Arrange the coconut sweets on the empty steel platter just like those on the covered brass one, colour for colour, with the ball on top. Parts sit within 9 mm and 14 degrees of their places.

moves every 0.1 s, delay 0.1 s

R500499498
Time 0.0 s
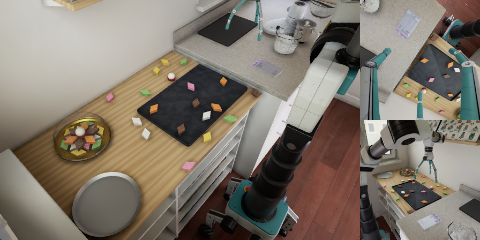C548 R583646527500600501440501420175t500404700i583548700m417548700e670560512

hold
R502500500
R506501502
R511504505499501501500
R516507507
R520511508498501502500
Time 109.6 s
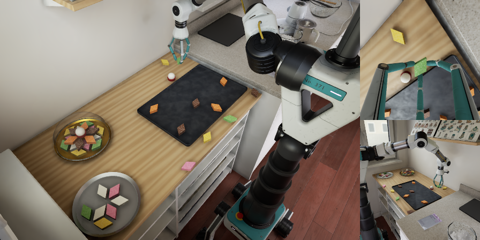C548 R500704544497600499595503470037t500477699i522514699m478514699e563577505

R473497428498478503500i493493497
R474497430498478503500
R475497430498478502500
R475498430498478502500
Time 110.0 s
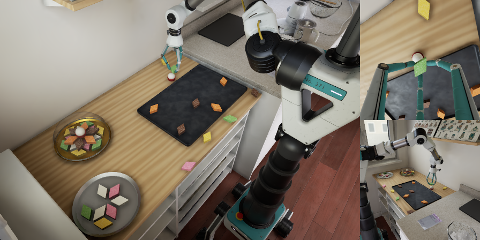C548 R492704523494600496600505494037t500477699i522513699m478513699e560572504

R475499429498478502500
R475499429498478503500e477504497
R476499429498477503500
R476498430498477503500i493494498m506494498
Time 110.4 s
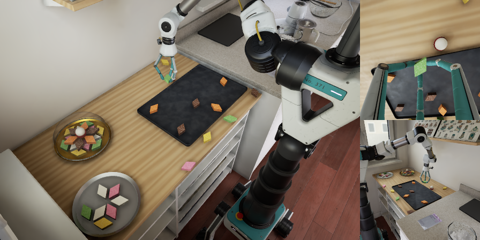C548 R484704501493600493598508517037t500477699i522513699m479513699e554571502

R476497430498478503500
R476498429498478502500
R476498430498478502500
R476499430498478502500e464514495
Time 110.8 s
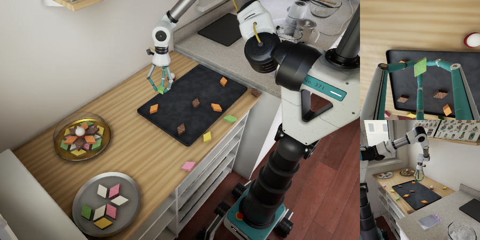C548 R476704480493599489591511540037t500477699i522513699m478513699e544571500

R476499431498478503500
R475499432498478503500
R475499431498478503500
R474499429498478503500
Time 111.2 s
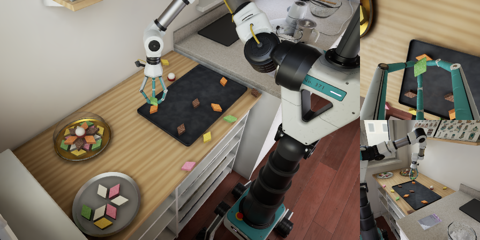C548 R468704459493599486579514560037t500477699i522513699m478513699e533575498

R474499428498478503500e457529489
R474498428498478503500
R474498429499478503500
R475499430499478503500
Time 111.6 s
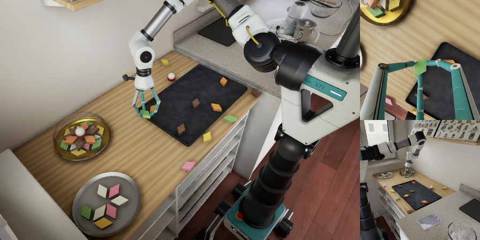C548 R460704437494598483562517576037t500477699i522513699m478513699e520583494

R475499431499478503500
R475499430498478503500
R476499431498478503500
R477499431498478503500
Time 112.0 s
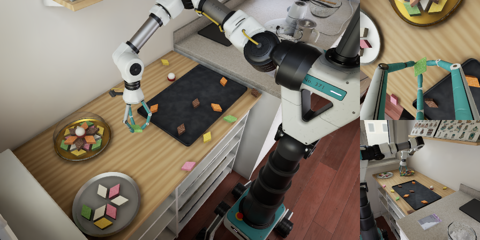C548 R451704416496598480542520588037t500477699i522513699m478513699e507595487

R476498431499478503500
R476497431499478503500
R475497430499478503500
R475498431499479503500
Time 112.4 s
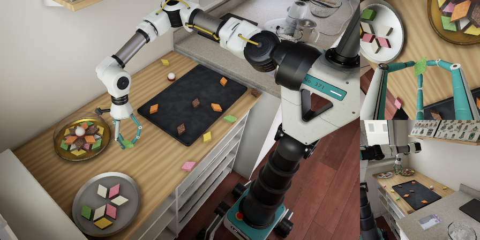C548 R444704395499598478520522596037t500477699i522513699m478513699e495610477

R476503434498481503500
R479510439499485502500
R483517449499491502500
R488523460i494493498
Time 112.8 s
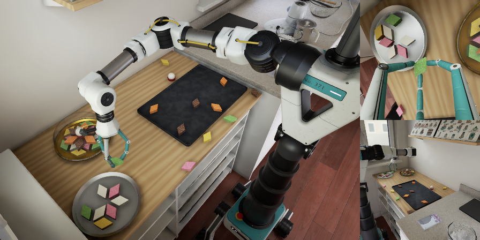C548 R436706375501597477500523597037t500477699i522513699m478513699e486623461

R492524473
R495524484
R498520492
R500517496
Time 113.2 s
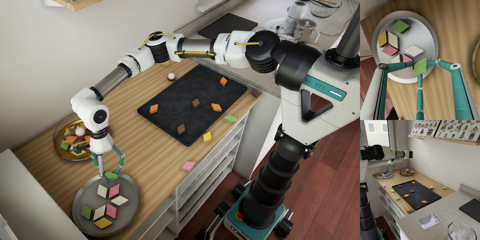C548 R433713366501597476498524597037t500477699i522513699m479513698e484629454

R501513498e498504495
R501509499
hold
R501501500
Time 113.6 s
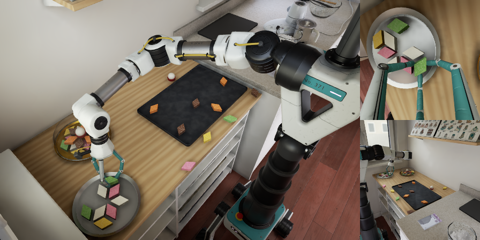C548 R432718365501597476498524597037t500477699i522513699m479513698e483630453

hold
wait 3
R502498501
R503498502
hold
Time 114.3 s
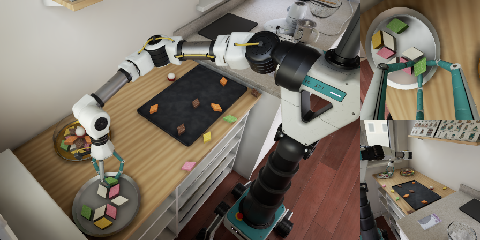C548 R432718366501597476498524597037t500477699i522513699m479513698e484630453

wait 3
Rt500505499i496495499m504496499
Rt500501500i499499500m501499500
R501499500t500499500i501500500m499500500
Rt500499500i501501500m499501500
Rt500498500i502501500m498501500
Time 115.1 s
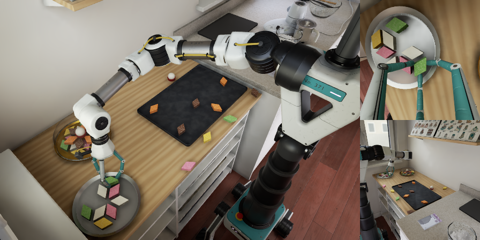C548 R432718366501597476498524597040t500475700i524514699m477514699e484630454

Rt500498500i502501500m498501500
hold
Rt500497500
Rm499500500
hold
R502498500m499500501
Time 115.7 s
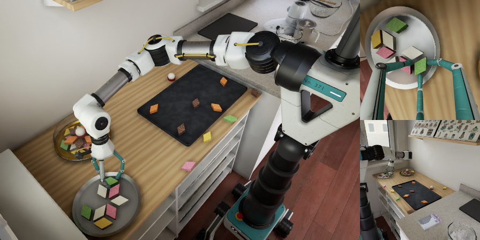C548 R432718366501597476498524597046t500470700i525515699m474515700e484630453

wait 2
R502496500
R502492500t500497500i502501500m498501500
R502484500t500493500i506504500m494503500
R503475503500501499500
R508470510501506498500
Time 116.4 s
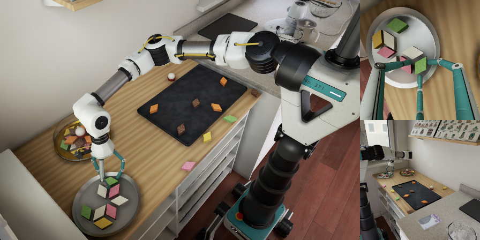C548 R433716366500597476498524597056t500465700i529517699m471517700e484628454

R513468520501512497500m499501500
R520470530502518496500
R525474538502522496500
R528482541502525495500
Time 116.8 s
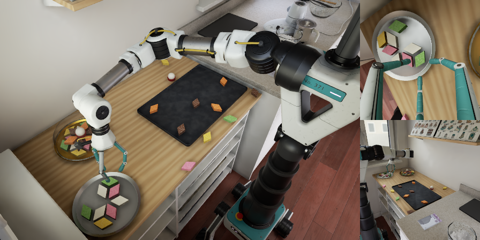C548 R436707372500597477511523597060t500464700i531518699m469518700e487622462

R530489542501526495500
R530495542501526496500
R530498543501526496500
R530499544501526496500
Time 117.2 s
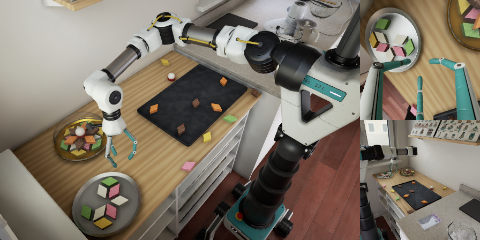C548 R444704385498598479538520590060t500464700i531518699m469518700e494613474

R531499544501527496500
R531498544501527495500
R531498544501527496500
R530498543501527496500e529467524
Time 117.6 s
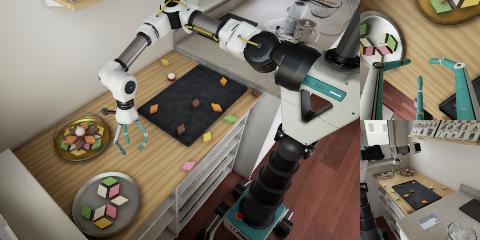C548 R453704399496598480562517576060t500464700i531518699m469518700e502601484

R530498543501526496500
R529498543501526496500
R530499543501526495500
R530499543501527496500
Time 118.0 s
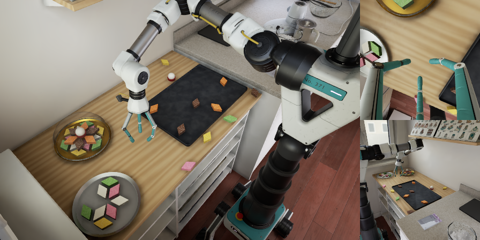C548 R462704412495598483582514556060t500464700i531518699m469518700e512591490

R530499543501527496500
R530499544501527496500
R530498543501527496500
R529498543501526496500
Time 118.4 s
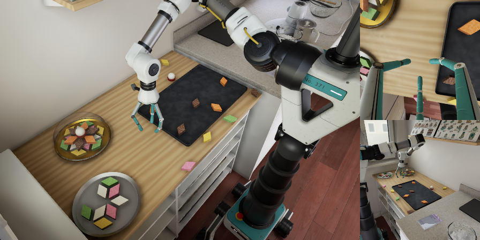C548 R471704426494599485595510530060t500464700i531518699m469518700e521581494

R529499543501526496500
R529499544502526496500e531478506
R529499543502527496500
R529499543502527496500
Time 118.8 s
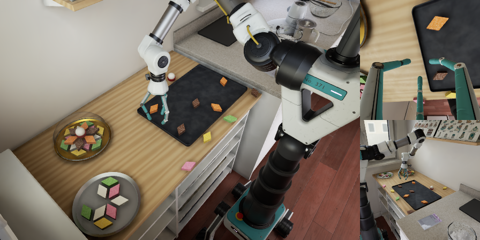C548 R479704440495599488600506503060t500464700i531518699m469518700e531572496

R529498542501527496500
R529498542501527496500
R528498543501527496500
R526499543501526496500e529490505
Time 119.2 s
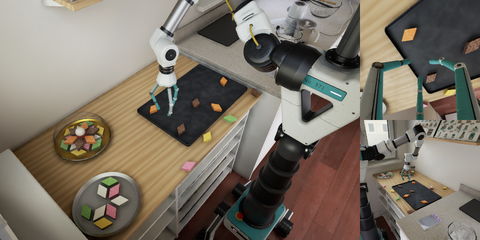C548 R488704453496599490597502474060t500464700i531518699m469518700e541566496

R522499544501526497500
R514499545501527498500
R506498548501527498500
R500498550501527499500
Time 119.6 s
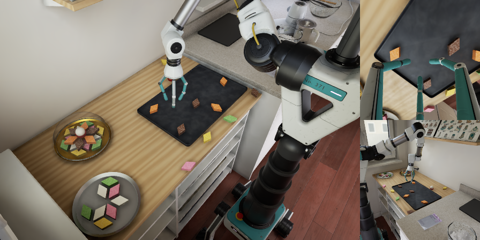C548 R494704467496600492586499448060t500464700i531518699m469518700e549563497

R497499551501527499500
R495499551501527500500e514509508
R494499550501527500500
R494499550501527500500
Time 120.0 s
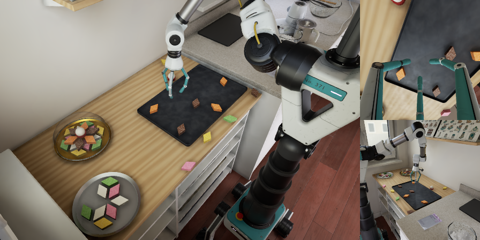C548 R494704483495600494567499426060t500464700i531518699m469518700e554564499

R495499550501527500500
R495499550501527499500
R495499550501527499500
R494499550501527499500
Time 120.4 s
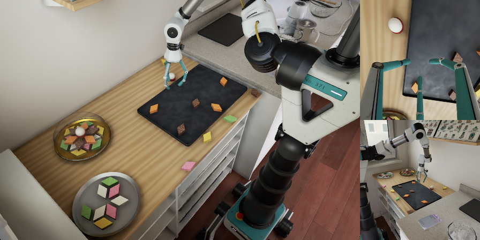C548 R492704499494600496543499410060t500464700i531518699m469518700e556565500

R493500550501527500500e497515506
R493500551502527500500
R494499551502527500500
R493499551502527500500
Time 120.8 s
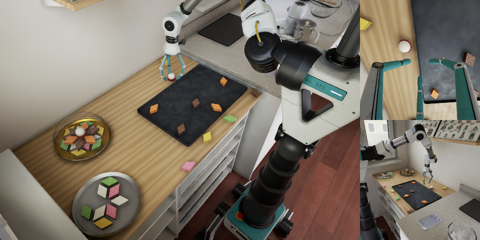C548 R490704515494600498516499401060t500464700i531518699m469518700e556568502

R492499550501526500500
R493499550501526500500
R494498551501527500500
R493497551502527500500e485523506
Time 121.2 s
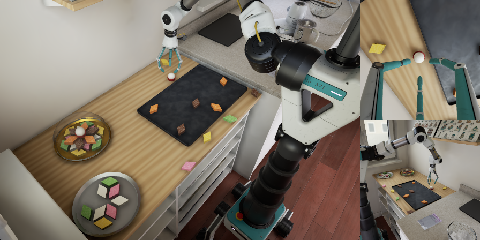C548 R488704531495600500488500401060t500464700i531518699m469518700e553572503

R493497550502527500500
R492498550502526500500
R492501549501525500500
R493508550501521499500
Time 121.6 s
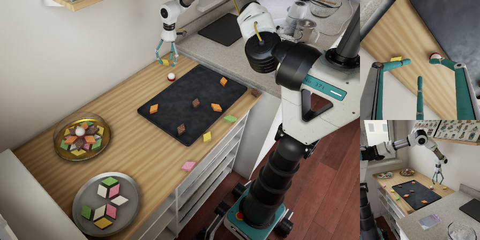C548 R486704547495600503460501408060t500464700i531518699m469518700e549579504

R493516549501516500500
R493523542
R493526533
R494526520e484551502
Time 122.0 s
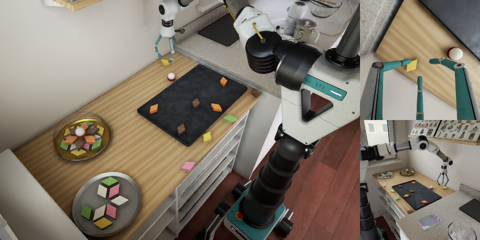C548 R484709562496600503445501416060t500464700i531518699m469518700e543592506

R496524510e489545502
R497520503
R498515500e495531500
R499511498
